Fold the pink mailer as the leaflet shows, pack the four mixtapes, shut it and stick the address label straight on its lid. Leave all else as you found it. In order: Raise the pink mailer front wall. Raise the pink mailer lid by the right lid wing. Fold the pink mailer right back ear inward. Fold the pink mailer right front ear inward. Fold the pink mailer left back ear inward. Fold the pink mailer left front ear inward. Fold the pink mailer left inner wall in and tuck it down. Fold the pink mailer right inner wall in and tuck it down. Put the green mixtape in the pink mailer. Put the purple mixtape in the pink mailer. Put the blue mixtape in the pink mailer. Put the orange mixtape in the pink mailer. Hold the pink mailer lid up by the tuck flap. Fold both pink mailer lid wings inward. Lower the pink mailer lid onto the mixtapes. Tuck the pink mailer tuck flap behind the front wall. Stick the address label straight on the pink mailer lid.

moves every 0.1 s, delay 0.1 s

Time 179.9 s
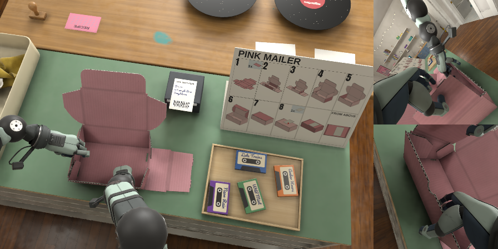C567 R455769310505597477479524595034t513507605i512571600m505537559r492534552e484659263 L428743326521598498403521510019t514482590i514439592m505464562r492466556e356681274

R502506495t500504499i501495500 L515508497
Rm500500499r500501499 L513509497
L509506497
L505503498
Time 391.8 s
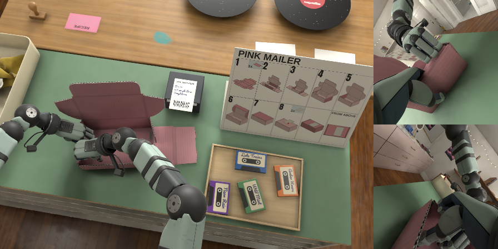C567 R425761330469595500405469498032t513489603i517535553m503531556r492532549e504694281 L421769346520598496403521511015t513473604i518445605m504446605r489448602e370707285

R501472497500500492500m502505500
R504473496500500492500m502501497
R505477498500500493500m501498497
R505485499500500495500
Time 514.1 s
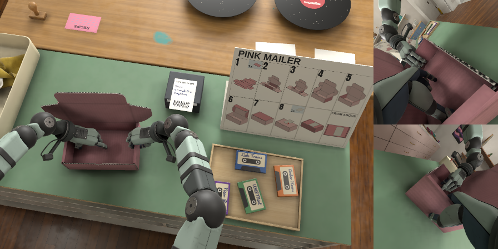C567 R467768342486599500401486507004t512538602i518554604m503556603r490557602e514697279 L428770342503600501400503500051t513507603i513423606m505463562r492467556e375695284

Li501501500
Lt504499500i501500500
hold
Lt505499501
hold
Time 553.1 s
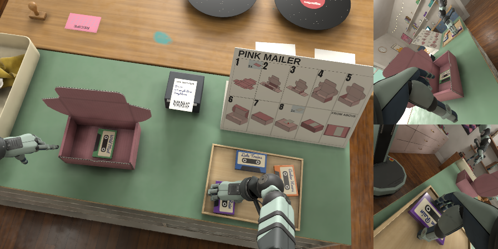C567 R535769299500600500401500513068t513500604i518579605m504582605r489580602e545676245 L399739326516598507410518461061t513511603i513411604m505463562r492467556e337672255

Rt500506500i500495500r500495500
Rt500506500i500495500m500494500r500495500
Rt500501500i501500500m500494500r500499500
Ri500501500
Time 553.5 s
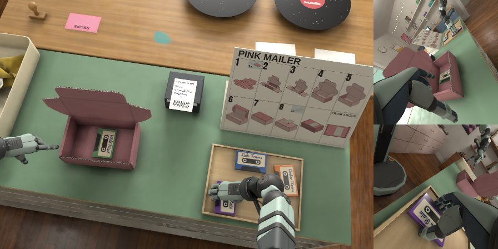C567 R535769299500600500401500513062t513502604i518576605m504577605r489576602e545676245 L399739326516598507410518461061t513511603i513411604m505463562r492467556e337672255

R500500498m500495501r500501500
R499495498t500502500i500499500m500499500r500499500
R499488499t500511500i500494500m500497500
R499480500t500521499i500489500m500495500r500497500
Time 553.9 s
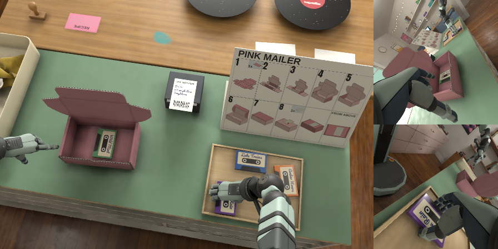C567 R535767299500600500401500514061t513502604i518576605m503576605r489576602e544675245 L399739327516598507410518461061t513511603i513411604m505463562r492467556e337672255

R497477501t501526498i499486500m500493500r500496500
R490475506m500492500
R481475513t501525497i500485499m500491499
R469475521500499500500
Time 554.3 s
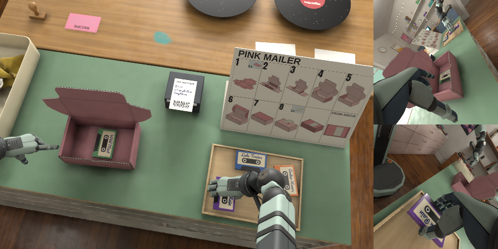C567 R531757302500600500401500514058t513504604i517575605m503575605r489576602e542670243 L399739326516598508410518461061t513511603i513411604m505463562r492467556e337672255

R459476526r501496500
R452478528500499500500
R450482527
R454488524e485502519
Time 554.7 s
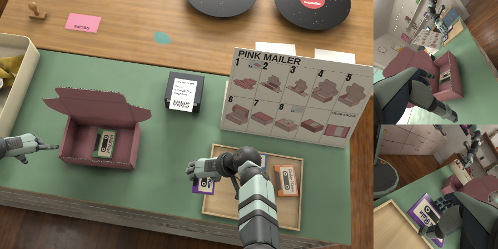C567 R512748314500600500401500512058t513504604i518575605m503575605r490575602e535668250 L399739327516598507410518461061t513511603i513411604m505463562r492467556e337672255

R458493521e486505520
R459495520e484505521
R456495521e480505523
R455497521e478507524
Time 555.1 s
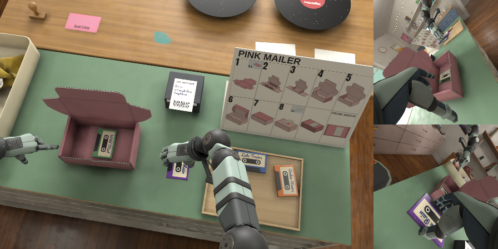C567 R494746323500600499401500512058t513504604i518575605m503575605r490575602e528669258 L399739326516598508410518461061t513511603i513411604m505463562r492467556e337672255

R455499520e477509524
R455499519e476510523
R455498518
R455500514
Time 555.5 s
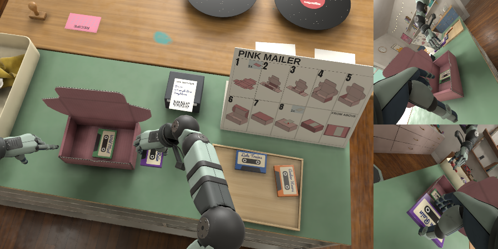C567 R474746332500600499401500512058t513504604i518575605m503575605r490575602e517672267 L399739327516598507410518461061t513511603i513411604m505463562r492467556e337672255

R455502511
R455503511
R454503512
R455504512
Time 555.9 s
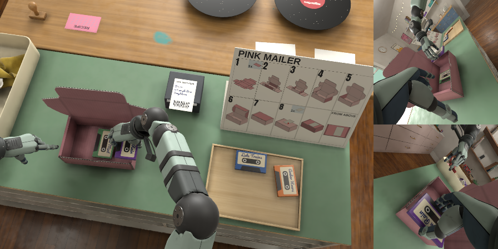C567 R455747338500600500401500512058t513504604i518575605m503575605r490575602e505676274 L399739326516598508410518461061t513511603i513411604m505463562r492467556e337672255

R458505511
R466505509
R473506506
R482515505
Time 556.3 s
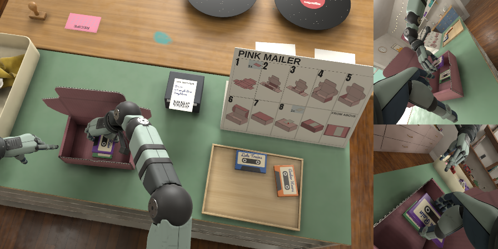C567 R439750342500600499401500512058t513504604i518575605m503575605r490575602e494682279 L399739327516598507410518461061t513511603i513411604m505463562r492467556e337672255

R488525505
R494528503
R497526501
R500521500t500526497i499486500m501492499r499496500
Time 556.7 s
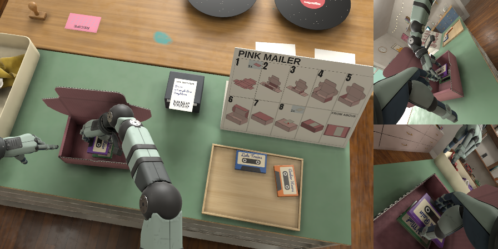C567 R435761344500600500401500512058t513504604i518575605m503575605r490575602e490690282 L399739327516598507410518461061t513511603i513411604m505463562r492467556e337672255

R501517499
R501511498
R501507498
hold
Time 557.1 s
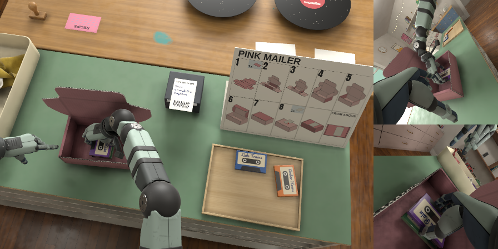C567 R435767344500600500401500512058t513504604i517575605m504575605r489575602e490693283 L399739326516598507410518461061t513511603i513411604m505463562r492467556e337672255

hold
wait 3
R502499498
hold
hold
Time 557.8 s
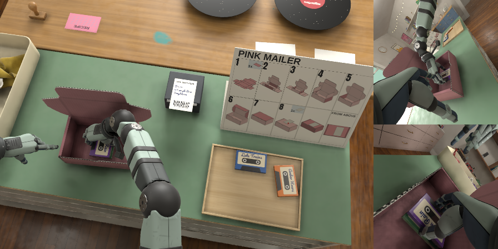C567 R435767344500600500401500512058t513504604i517575605m504575605r489575602e490693283 L399739327517598507410518461061t513511603i513411604m505463562r492467556e337672255

Rt499526497r501496500
hold
Rt499519499i500489500m500494500r500497500
Rt500507500i500496500m500498500r500499500
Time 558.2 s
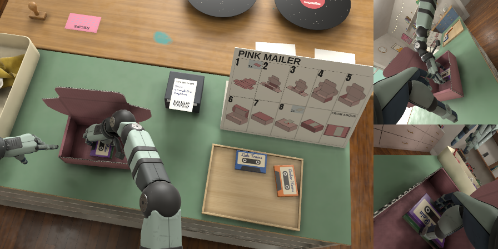C567 R435767344500600500401500512060t513503604i518575605m503575605r489575602e490693283 L399739326516598507410518461061t513511603i513411604m505463562r492467556e337672255

Rt501500500i500501500m500501500r499500500
Rt501500500r500501500
Rt501500500i500501500m500501500r500501500
Rt500499500i500501500m500501500r500502500
Rt500498500i500503500m500503500r500503500
Rt499493500i500507500m500506500r500506500
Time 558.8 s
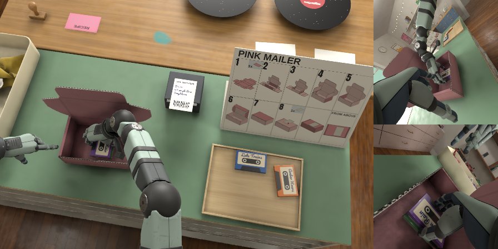C567 R435767344500600500401500512063t513501604i518577605m503577605r489577602e490693283 L399739326516598507410518461061t513511603i513411604m505463562r492467556e337672255

Ri500507500m500506500r500506500
Rt500496500i500503500
hold
Rt500501500
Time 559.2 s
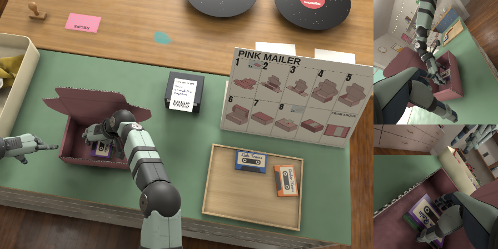C567 R435767344500600500401500512075t513496604i518583605m503583605r490583602e490693283 L399739326516598507410518461061t513511603i513411604m505463562r492467556e337672255

Rr501500500
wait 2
R501491497
R502482496
R504471495
R507465494
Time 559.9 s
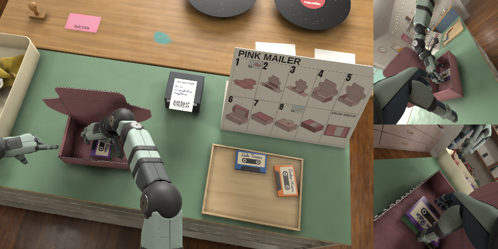C567 R436760343500600500401500512075t513496604i518583605m503583605r490583602e491688281 L399739327517598507410518461061t513511603i513411604m505463562r492467556e337672255

R515465493500501500500
R524471492500504500500
R535479488500509500500
R543487485499513500500e536477482
